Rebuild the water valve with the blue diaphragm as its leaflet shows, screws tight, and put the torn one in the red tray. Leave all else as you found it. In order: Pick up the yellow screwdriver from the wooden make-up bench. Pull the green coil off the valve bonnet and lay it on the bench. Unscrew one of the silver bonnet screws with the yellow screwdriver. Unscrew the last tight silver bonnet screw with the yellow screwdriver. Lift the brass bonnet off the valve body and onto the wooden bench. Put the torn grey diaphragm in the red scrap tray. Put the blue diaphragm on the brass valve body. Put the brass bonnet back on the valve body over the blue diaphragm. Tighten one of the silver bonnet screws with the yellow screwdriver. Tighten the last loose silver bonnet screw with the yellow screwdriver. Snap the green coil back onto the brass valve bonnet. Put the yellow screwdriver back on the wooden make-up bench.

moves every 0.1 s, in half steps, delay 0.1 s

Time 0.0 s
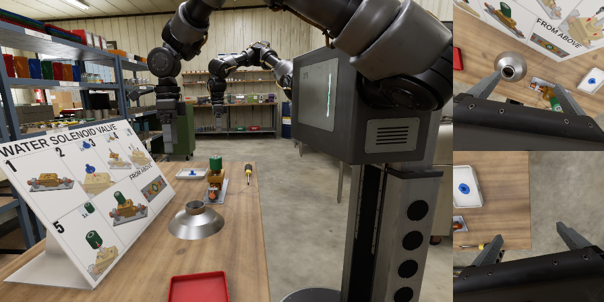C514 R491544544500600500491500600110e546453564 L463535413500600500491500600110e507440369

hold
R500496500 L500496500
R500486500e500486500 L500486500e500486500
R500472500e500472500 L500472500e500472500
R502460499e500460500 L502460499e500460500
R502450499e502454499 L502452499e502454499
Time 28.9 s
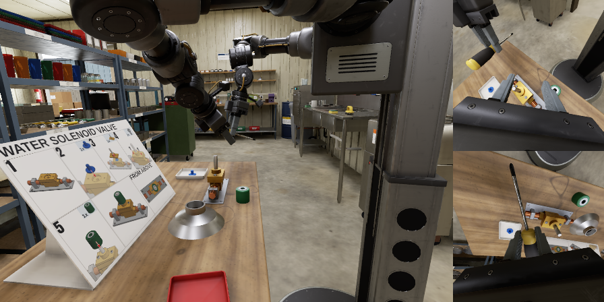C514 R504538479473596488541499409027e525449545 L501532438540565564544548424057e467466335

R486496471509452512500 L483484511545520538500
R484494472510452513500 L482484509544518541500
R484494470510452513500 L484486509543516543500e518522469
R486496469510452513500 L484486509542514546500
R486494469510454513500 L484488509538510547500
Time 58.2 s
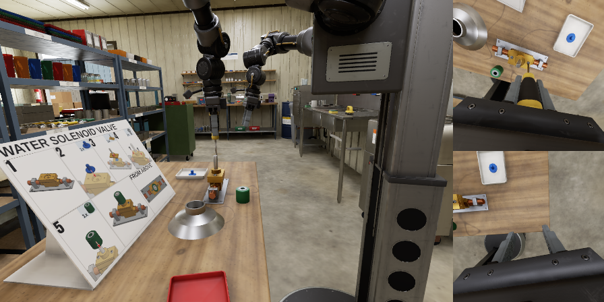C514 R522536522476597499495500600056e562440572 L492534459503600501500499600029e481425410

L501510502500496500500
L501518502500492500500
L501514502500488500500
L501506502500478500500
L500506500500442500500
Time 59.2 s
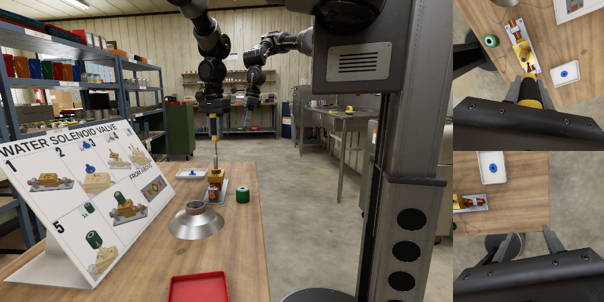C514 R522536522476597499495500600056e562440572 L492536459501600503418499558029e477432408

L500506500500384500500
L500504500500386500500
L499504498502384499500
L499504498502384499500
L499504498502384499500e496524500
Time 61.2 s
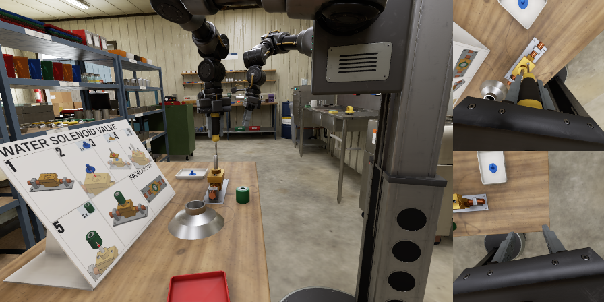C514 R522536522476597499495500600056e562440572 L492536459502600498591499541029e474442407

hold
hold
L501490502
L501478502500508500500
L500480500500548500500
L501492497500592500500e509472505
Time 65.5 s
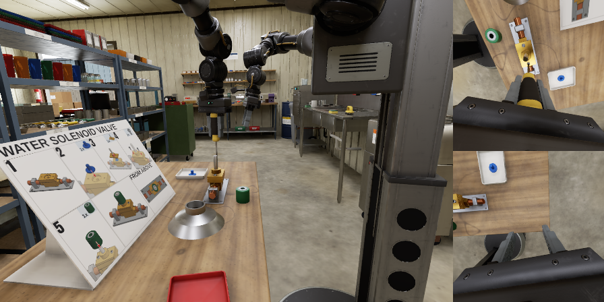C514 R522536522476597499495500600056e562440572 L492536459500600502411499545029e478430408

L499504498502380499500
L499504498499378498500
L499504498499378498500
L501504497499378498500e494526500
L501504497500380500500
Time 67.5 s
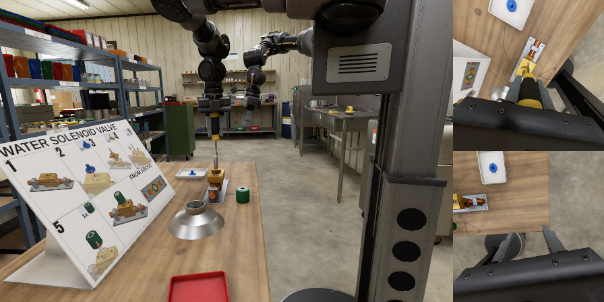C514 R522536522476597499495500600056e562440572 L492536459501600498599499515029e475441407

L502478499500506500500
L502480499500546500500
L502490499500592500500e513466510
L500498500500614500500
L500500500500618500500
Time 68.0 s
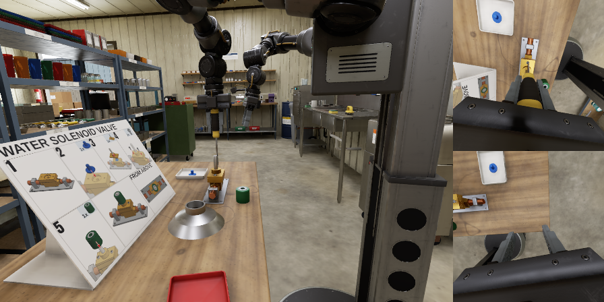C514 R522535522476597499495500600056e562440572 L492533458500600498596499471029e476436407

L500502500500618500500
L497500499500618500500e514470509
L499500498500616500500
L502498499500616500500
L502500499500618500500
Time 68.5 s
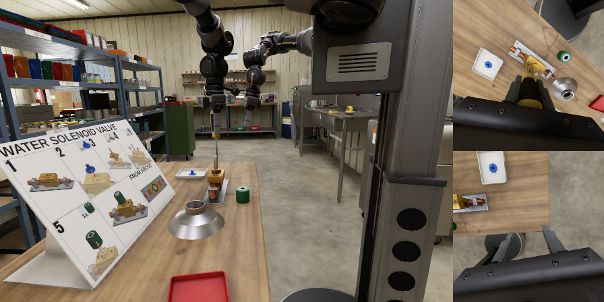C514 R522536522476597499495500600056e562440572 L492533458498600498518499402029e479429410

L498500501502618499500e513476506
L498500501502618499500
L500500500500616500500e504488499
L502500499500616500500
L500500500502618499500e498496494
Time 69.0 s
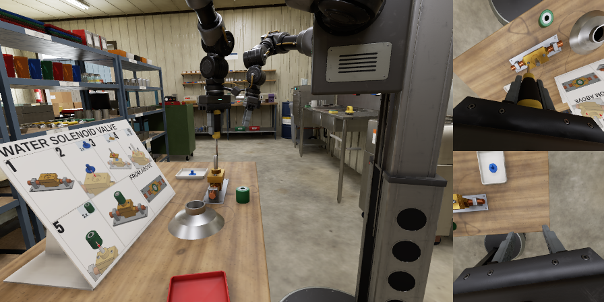C514 R522536522476597499495500600056e562440572 L492533459498600501421499438029e482424411

L500500500502618499500e494502491
L500500500501618502500
L500500500501618502500e496502495
L500498500500616500500
L500500500500618500500e493508494
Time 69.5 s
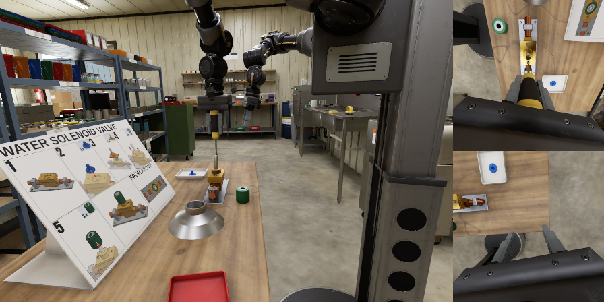C514 R522536522476597499495500600056e562440572 L492533459500600503409499542029e481424410

L500500500500618500500
L501500497500618500500e498506501
L499498498500608500500
L502500499500570500500
L502500499500526500500
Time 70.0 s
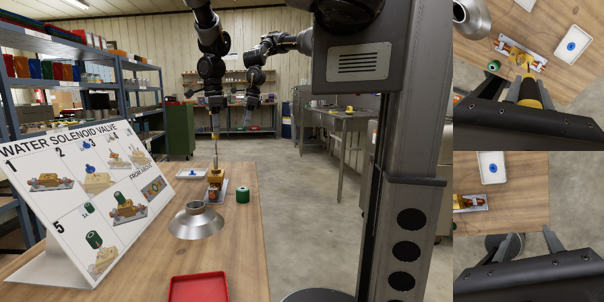C514 R522536522476597499495500600056e562440572 L492533459502600502489499599029e481424409

L500500500
L500500500500500500500
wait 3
L499502498500502500500
L499506498500504500500
L499512498
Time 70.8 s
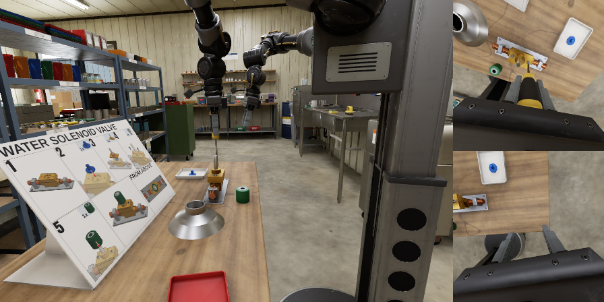C514 R522536522476597499495500600056e562440572 L492534459502600501494499600029e482424410

L499514498500500500500
L500510500500492500500
L500506500500478500500
L500506500500442500500
L500506500500404500500
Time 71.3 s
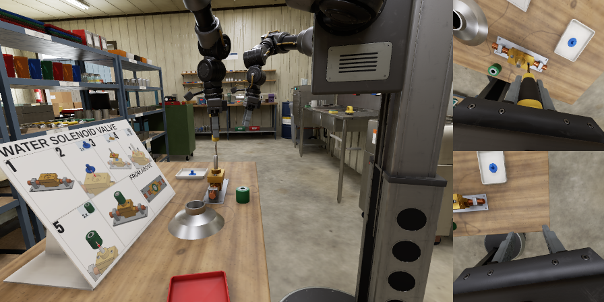C514 R522535522475597499495500600056e562440572 L492536458502600501488499599029e481426410

L500506500500384500500
L497506499502380499500
L499506498502382499500
L499506498500382500500
L498506501499384498500
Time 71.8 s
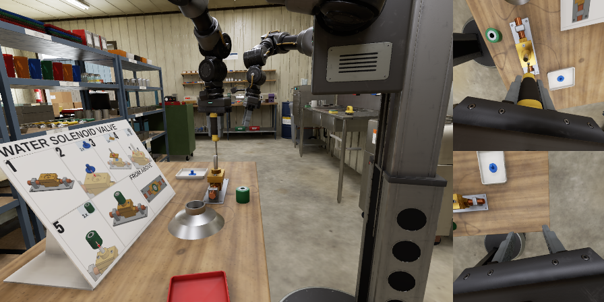C514 R522536522476597499495500600056e562440572 L492536458500600503410499544029e477432407

L497506499499380498500e493526499
L499506498500380500500
L499506498500382500500
L499506498500382500500
L497506499500382500500
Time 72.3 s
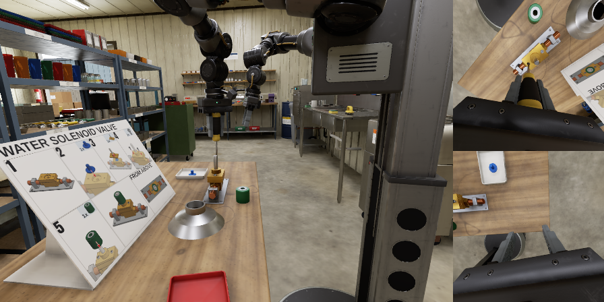C514 R522536522476597499495500600056e562440572 L492536459498600501418499442029e475438406

L497506499500382500500e500514504
L499506498500382500500e502502506
L499506498500382500500e502504506
L499506498500380500500e505498507
L500506500499380498500
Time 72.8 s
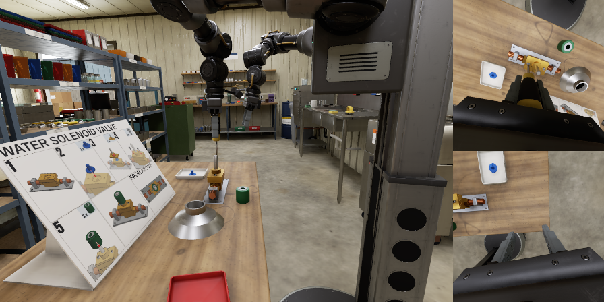C514 R522535522475597499495500600056e562440572 L492536458498600499513499401029e474441407

L500506500499382498500e501502502
L500506500500382500500e501502502
L500506500500382500500e497510499
L502506499500380500500e497510497
L500506500499380498500e496510495
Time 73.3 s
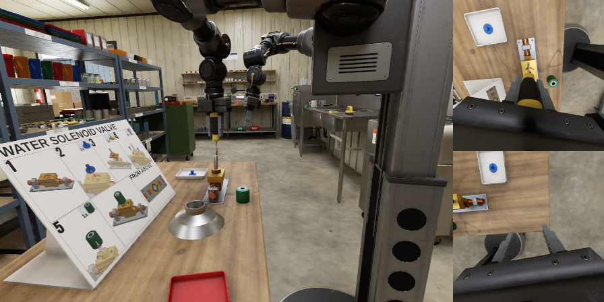C514 R522536522476597499495500600056e562440572 L492536459500600498594499465029e475441407

L500506500499382498500e495510493
L500506500500388500500e495506493
L499506498500430500500
hold
hold
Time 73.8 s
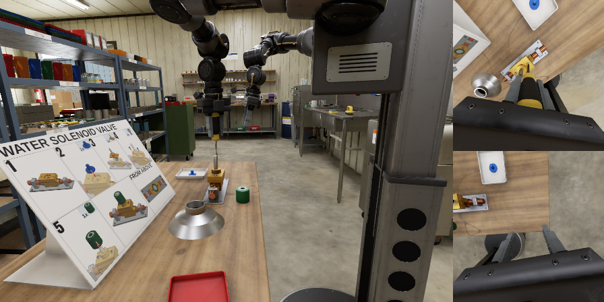C514 R522535522475597499495500600056e562440572 L492536459502600499583499556029e474442406

hold
L500488500
L501472497500506500500
L503474497500544500500e506466498
L507490495500586500500e508468503
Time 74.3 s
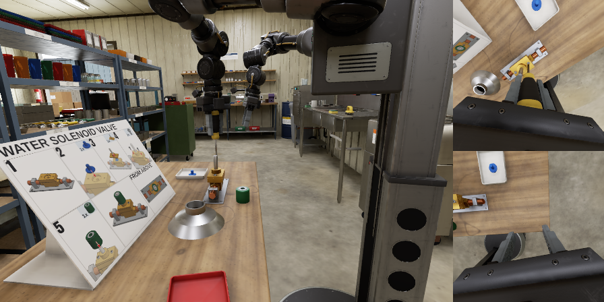C514 R522536522476597499495500600056e562440572 L492533458502600499583499556029e474441405

L510498492500604500500e509474507
L511500489500608500500e508476503
L511500485500608500500e506474500
L516500481500608500500e506476500
L519498477500610500500e509472501
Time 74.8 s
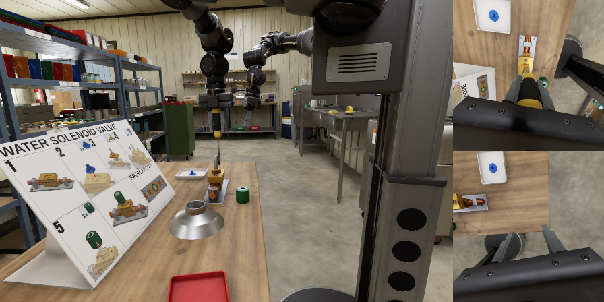C514 R522536522476597499495500600056e562440572 L494532456501600498595499469029e476433406

L520500475500608500500e507472497
L510500472500608500500
L501502470500608500500
L491502473500608500500
L485504478500608500500e498484484
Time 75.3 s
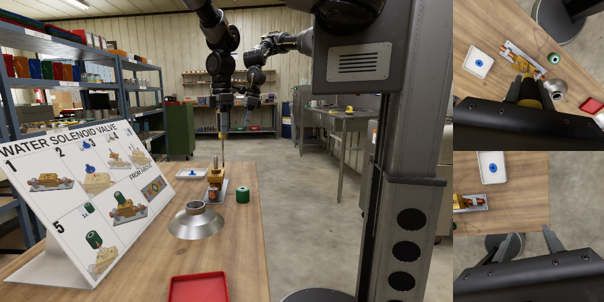C514 R522536522476597499495500600056e562440572 L497532449498600498523499403029e477427404

L481504484500608500500e498482484
L481502486500608500500e499484486
L485502489500608500500e499486487
L487502490500610500500e503484490
L490500491500610500500
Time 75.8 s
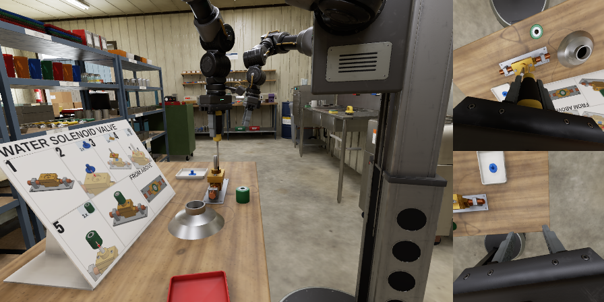C514 R522536522476597499495500600056e562440572 L493533445498600501430499428029e477423401

L491500493500608500500
L493500494502608499500
L494500496502602499500e506486498
L497500499500564500500
L500500500500524500500
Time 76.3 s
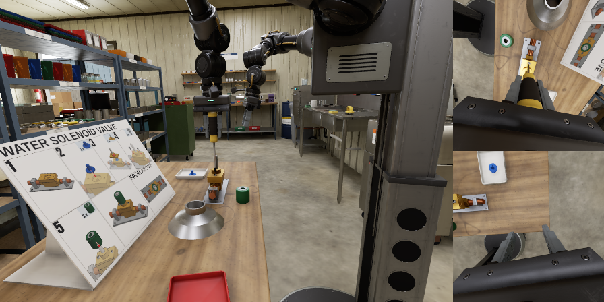C514 R522536522476597499495500600056e562440572 L490534443500600503402499519029e477420399

hold
hold
hold
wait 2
L501506502
L499514503498498501500
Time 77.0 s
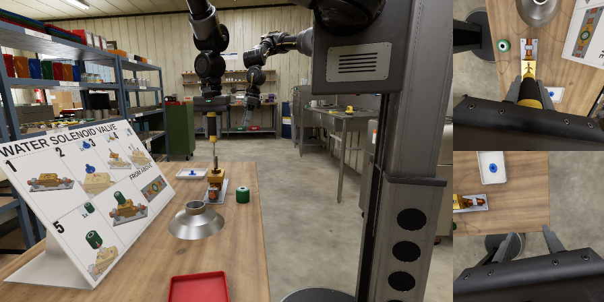C514 R522536522476597499495500600056e562440572 L490534443500600503404499530029e478419399

L499518503
L499520503500498500500e487528499
L500512500502492499500e486526491
L499510498500482500500e489522494
L500510500500466500500e489522494
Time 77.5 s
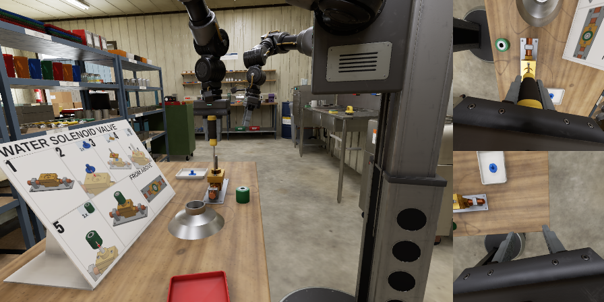C514 R522535522475597499495500600056e562440572 L490537444500600502404499527029e476424400

L498510501500450500500e489520494
L498510501500424500500e493518499
L497510499500400500500e493518499
L497510499502388499500
L499510498502386499500
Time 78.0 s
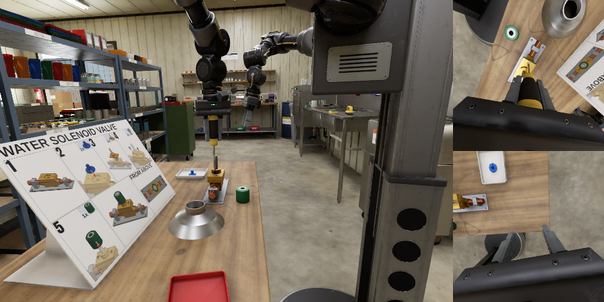C514 R523536522475597499495500600056e562440572 L490537444498600501405499470029e474427399

L499510498500388500500
L500510500500386500500e494522500
L500510500499386498500e494522500
L500510500500386500500e494522500
L499510498500386500500
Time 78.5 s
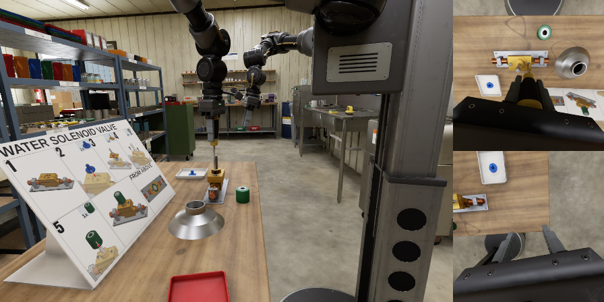C514 R523536522476597499495500600056e562440572 L490537444498600499478499403029e473432398

L499510498502386499500
L499508496501386497500
L499508498501386497500e493524492
L499508498499386498500e493518494
L502508499500386500500e497512499
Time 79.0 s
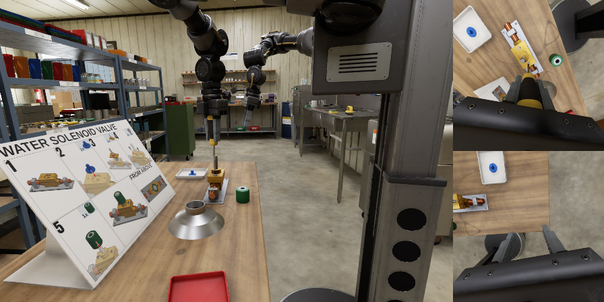C514 R522536522476597499495500600056e562440572 L490536443500600498573499432029e470437396

L502508499500386500500e497514497
L502508499499388498500e492522490
L499508498501386497500e490528487
L501508497501392497500e490528485
L501508497499430498500e495518493
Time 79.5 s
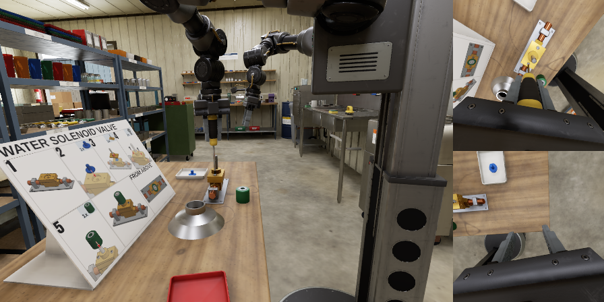C514 R522535522475597499495500600056e562440572 L490536444501600499596499528029e469440394

hold
L502508499499496498500
hold
L501506497
L501492497
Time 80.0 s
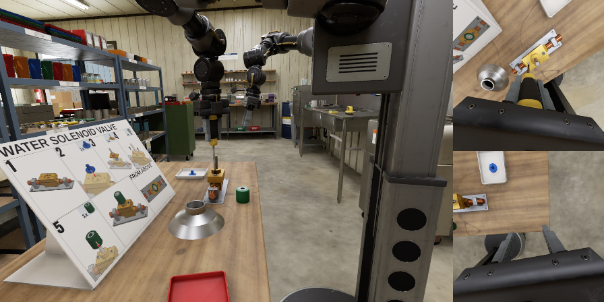C514 R522536522476597499495500600056e562440572 L490536444502600499583499556029e468442393

L501480497499508498500
L502480499500548500500
L502492499500592500500
L500500500500614500500e510478513
L498502501500616500500
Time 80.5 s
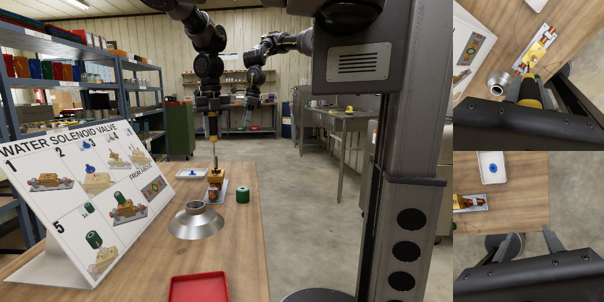C514 R522535522476597499495500600056e562440572 L491534443502600499597499524029e469439393

L498500501500618500500
L498500501501616502500
L500500500501618502500e508480510
L502500499500618500500
L500500500500616500500e509478507
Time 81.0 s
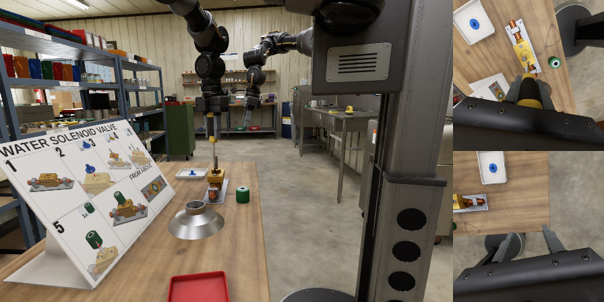C514 R522536522476597499495500600056e562440572 L490534443499600498566499425029e471433396

L500502500500618500500
L500500500500618500500
L500500500502618499500e508480503
L500500500502618499500
L500498500500618500500
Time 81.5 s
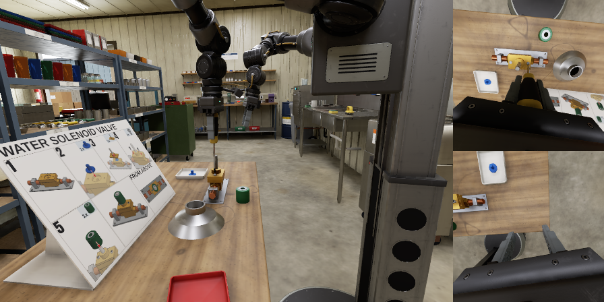C514 R522536522476597499495500600056e562440572 L490535443498600500465499406029e473428397

L500500500500618500500
L500500500502618499500e508484503
L500500500502618499500
L502498499501618502500
L502498499501618502500
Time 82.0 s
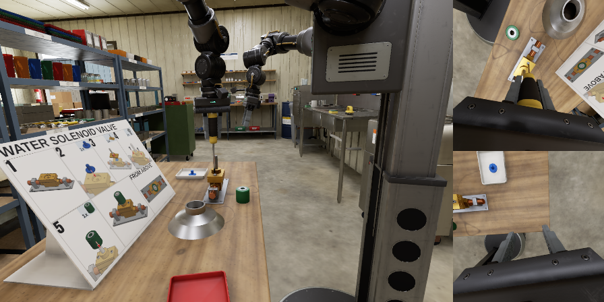C514 R522536522476597499495500600056e562440572 L490535444499600502401500488029e475424398

L499498498500618500500e511482506
L500500500500616500500e505490502
L500500500500608500500e497504497
L500500500500568500500
L499500498500528500500
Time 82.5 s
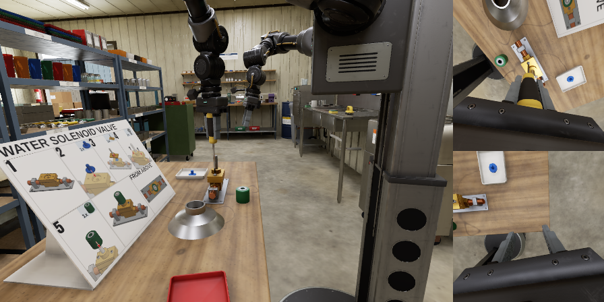C514 R522536522476597499495500600056e562440572 L490534444501600502442499581029e476422399

hold
hold
hold
hold
hold
L502510499500494500500
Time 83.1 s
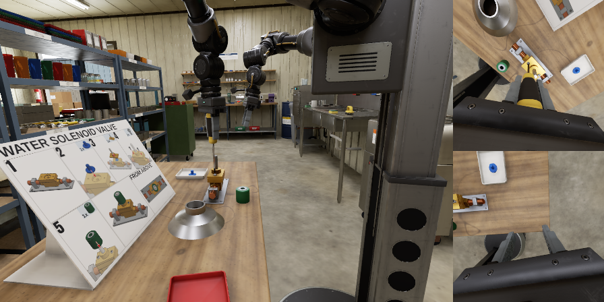C514 R522536522476597499495500600056e562440572 L490535443501600502452499588029e476422399

L504518499500486500500
L502516499500482500500
L500506500500476500500
L500508500500440500500
L500508500500402500500
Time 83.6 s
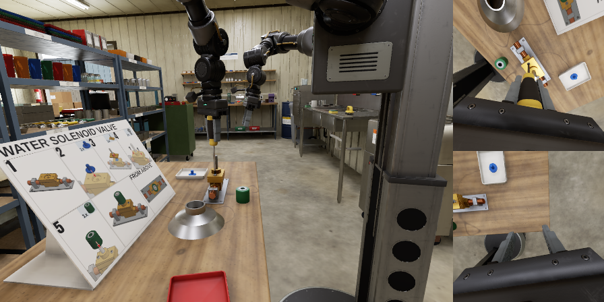C514 R523536522475597499495500600056e562440572 L491536443501600502437499577029e476424399

L500506500499384498500
L498506501499380498500e491520495
L500506500499378498500
L502506499500378500500
L502506499500380500500e494520500
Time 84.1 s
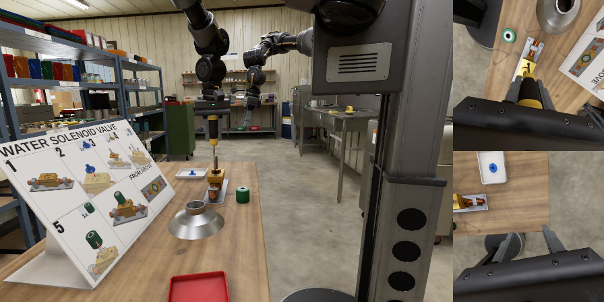C514 R522536522476597499495500600056e562440572 L490536444499600501402499482029e473429398

L499506498499378498500
L499506498499378498500
L499506498499378498500
L501506497499378498500e491524495
L501506497500380500500
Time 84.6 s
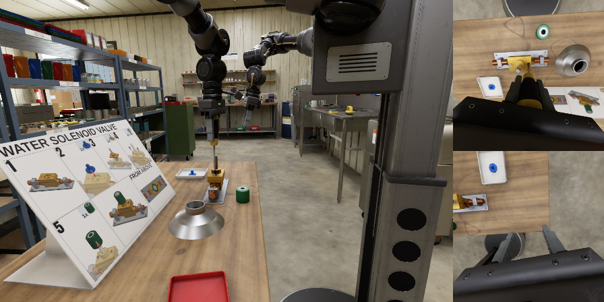C514 R522536522476597499495500600056e562440572 L490536444498600499473499404029e471434397

L501508497500380500500e495520498
L501508497499378498500
L501508497499380498500
L502508499501380497500
L502506499501378497500e492524490
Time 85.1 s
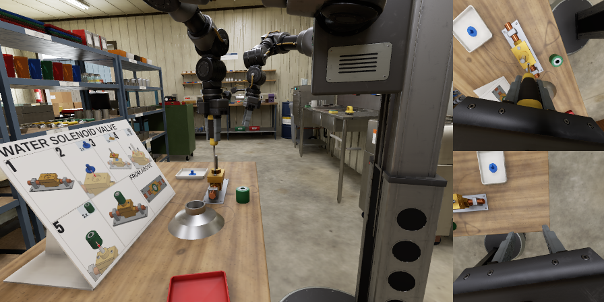C514 R522536522476597499495500600056e562440572 L490536444499600498574500433029e470438395

L502506499501380497500
L502506499501378497500e494520491
L502506499501388497500e498502494
L502506499499428498500
L502506499499472498500
